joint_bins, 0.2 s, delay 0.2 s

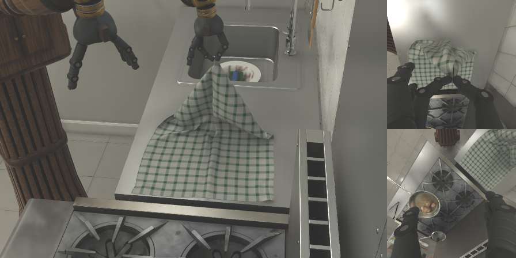R joints 111 -22 6 8 -115 -66, 665 29 583, 0 0 -100, 0 100 0, 126, tips 0 -75 145, 23 74 147, 0 74 147, -23 74 147. L joints 16 70 111 71 -107 -117, 471 500 336, 12 6 -99, 71 69 13, 0, tips 0 11 145, 23 -78 145, 0 -6 145, -23 -78 145. Torso joints 938. Camera 1598 -367 1225, -63 43 -64, 59 80 -4

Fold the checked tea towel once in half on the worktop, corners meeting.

126 128 132 127 126 128 255 128 128 128 128 128 128 128 128 128 128 128 128 128 132 128 130 129 128 0 128 128 128 128 128 128 128 128 128 128 128 128 128
